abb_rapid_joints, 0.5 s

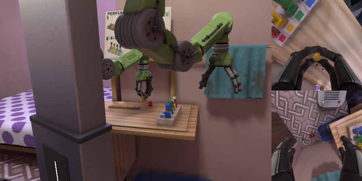R joints 6 -25 74 65 120 148 23, 459 -235 238, 2 0 -100, -1 100 0, 126, tips 18 -74 147, 18 74 147, -18 74 147, -18 -74 147. L joints 1 4 21 82 129 135 104, 498 209 125, 0 1 -100, -91 41 0, 0, tips 19 3 145, 18 -3 145, -18 -5 147, -18 6 147. Torso joints 826. Base. Camera -461 -593 472, 72 65 -24, 66 -75 -4
T_ROB_R: MoveAbsJ [5.7,-25.0,74.5,64.8,119.5,148.4,23.0], vmax, fine, tool0;
T_ROB_R: g_MoveTo 126.1;
T_ROB_R: Set_thumb [18.4,-74.0,146.6];
T_ROB_R: Set_index [18.4,73.7,146.7];
T_ROB_R: Set_middle [-18.4,73.7,146.7];
T_ROB_R: Set_ring [-18.4,-73.8,146.7];
T_ROB_L: MoveAbsJ [1.3,3.6,20.5,82.4,129.2,135.0,103.8], vmax, fine, tool0;
T_ROB_L: g_MoveTo 0.0;
T_ROB_L: Set_thumb [19.1,3.1,145.4];
T_ROB_L: Set_index [18.4,-3.4,144.6];
T_ROB_L: Set_middle [-18.4,-5.5,146.5];
T_ROB_L: Set_ring [-18.4,5.6,146.6];
Set_torso [825.6];
Set_base [0.0,0.0,0.0];

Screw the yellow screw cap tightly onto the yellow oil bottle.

T_ROB_R: MoveAbsJ [5.7,-25.1,74.5,64.9,119.6,148.5,23.0], vmax, fine, tool0;
T_ROB_R: Set_thumb [18.4,-73.8,146.7];
T_ROB_R: Set_index [18.4,73.6,146.7];
T_ROB_R: Set_middle [-18.4,73.6,146.7];
T_ROB_R: Set_ring [-18.4,-73.6,146.7];
T_ROB_L: MoveAbsJ [-11.3,21.4,12.6,71.1,131.9,131.7,142.4], vmax, fine, tool0;
T_ROB_L: Set_thumb [18.8,-3.5,142.7];
T_ROB_L: Set_index [18.4,5.6,140.6];
T_ROB_L: Set_middle [-18.4,9.3,139.6];
T_ROB_L: Set_ring [-18.4,-8.6,140.2];
Set_base [0.1,-0.1,0.0];
